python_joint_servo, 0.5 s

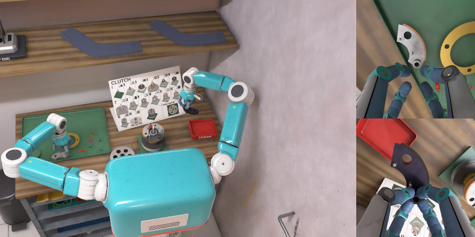R joints 122 55 -119 88 127 -69 -44, 513 -236 228, 2 2 -100, 11 99 2, 10, tips 0 -11 123, 11 0 122, 0 13 123, -13 0 123. L joints 60 83 -65 106 -89 79 61, 429 414 79, -1 0 -100, 91 42 -1, 22, tips 0 18 123, 18 0 123, 0 -18 123, -18 0 123. Torso joints 411. Base. Camera -672 176 1555, 63 -20 -75, -21 -97 9
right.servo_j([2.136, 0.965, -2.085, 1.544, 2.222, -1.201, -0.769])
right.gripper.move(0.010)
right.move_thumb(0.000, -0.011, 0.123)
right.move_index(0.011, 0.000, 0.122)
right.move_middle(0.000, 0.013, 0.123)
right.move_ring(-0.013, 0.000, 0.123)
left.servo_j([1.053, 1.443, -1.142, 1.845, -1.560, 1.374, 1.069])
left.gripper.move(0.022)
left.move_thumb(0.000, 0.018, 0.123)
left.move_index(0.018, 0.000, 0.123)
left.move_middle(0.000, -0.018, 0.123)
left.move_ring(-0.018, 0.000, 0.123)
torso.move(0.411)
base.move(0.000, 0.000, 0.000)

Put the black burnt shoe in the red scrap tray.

right.servo_j([2.093, 1.106, -2.153, 1.487, 2.198, -1.239, -0.731])
right.gripper.move(0.000)
right.move_thumb(0.000, -0.001, 0.117)
right.move_index(-0.002, 0.000, 0.115)
right.move_middle(-0.001, -0.004, 0.113)
right.move_ring(0.003, 0.000, 0.114)
left.servo_j([1.052, 1.443, -1.142, 1.846, -1.561, 1.373, 1.070])
left.gripper.move(0.023)
